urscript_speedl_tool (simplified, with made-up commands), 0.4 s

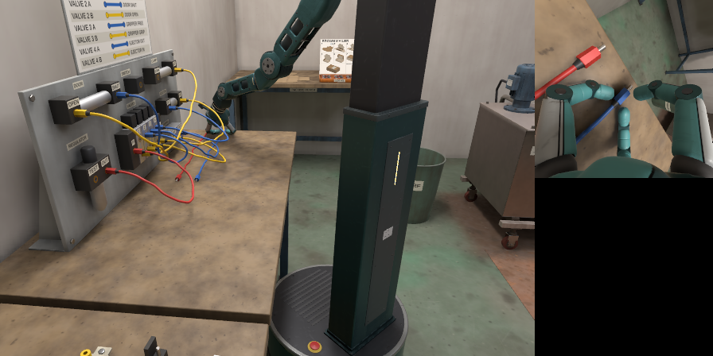R -199 479 1561, 9 75 65, 91 -33 25, 31, tips 0 -24 137, 21 12 136, -21 12 136. Base. Camera 1290, -1 42 91, 100 2 0

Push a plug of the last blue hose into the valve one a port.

speedl(in_tool([-0.005, -0.003, 0.006, 0.00, 0.00, 0.00]), a=5)
rq_move(200)
set_thumb([0.000, 0.000, 0.000])
set_index([0.000, 0.000, 0.000])
set_middle([0.001, 0.000, 0.002])
set_base([0.000, 0.000, 0.000])
